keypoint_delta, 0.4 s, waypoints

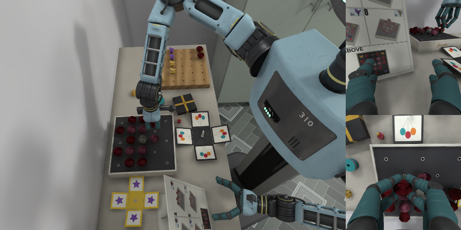R -84 772 436, 0 100 0, 5 0 -100, 4, tips 19 -10 130, 19 11 129, -19 11 129, -19 -13 130. L 162 827 153, -95 26 19, 20 0 98, 112, tips 19 66 131, 19 -66 131, -19 -66 131, -19 66 131. Base. Camera 1642, 0 85 53, 100 1 0

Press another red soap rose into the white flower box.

R500500496501501495500501504t499501500i500495498m500496498r500506498 L500500500500500500500500500t500500500i500500500m500500500 B500500500
